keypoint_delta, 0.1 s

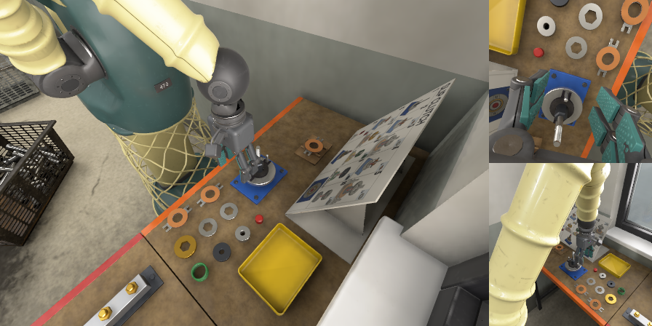R -49 430 332, 0 100 0, -74 0 67, 66. Base. Camera 588, -6 79 61, 100 7 0

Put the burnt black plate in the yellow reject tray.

R519481521503500496496500503 B500500500
